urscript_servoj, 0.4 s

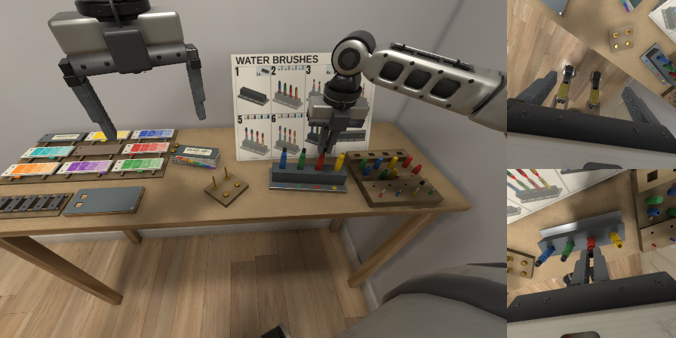R joints 71 71 -66 107 86 -98 62, 406 -355 126, 0 0 -100, -47 -88 0, 9. L joints 108 10 -80 85 107 -104 79, 403 -15 292, 0 0 -100, 0 -100 0, 110. Torso joints 373. Camera 114 -33 449, 65 -29 -71, -41 -91 0
servoj([1.2404, 1.2466, -1.1503, 1.8713, 1.5011, -1.7055, 1.0847]) # right
rq_move(235) # right
servoj([1.8922, 0.1701, -1.3939, 1.4783, 1.8746, -1.8206, 1.3760]) # left
rq_move(0) # left
set_torso([0.373])

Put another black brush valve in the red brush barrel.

servoj([1.2325, 1.2471, -1.1536, 1.8706, 1.4955, -1.6954, 1.0834]) # right
rq_move(203) # right
